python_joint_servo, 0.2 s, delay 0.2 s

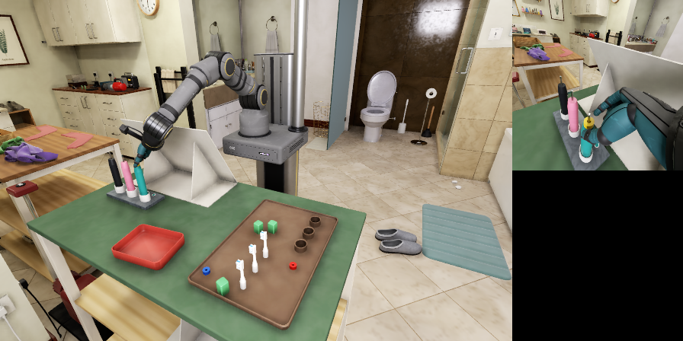R joints -3 50 -6 72 137 -79 -5, 544 -163 165, 34 -49 -80, -84 -55 -2, 19, tips 13 17 105, 12 61 106, 5 36 62. Torso joints 582. Base. Camera 1039 601 507, -77 -47 -43, -51 86 -4
arm.servo_j([-0.059, 0.876, -0.107, 1.254, 2.392, -1.385, -0.082])
arm.gripper.move(0.019)
arm.move_thumb(0.013, 0.017, 0.105)
arm.move_index(0.012, 0.061, 0.106)
arm.move_middle(0.005, 0.036, 0.062)
torso.move(0.582)
base.move(0.000, 0.000, 0.000)

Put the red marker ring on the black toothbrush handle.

arm.servo_j([-0.222, 0.761, -0.044, 1.381, 2.350, -1.430, -0.002])
arm.move_middle(0.005, 0.037, 0.062)
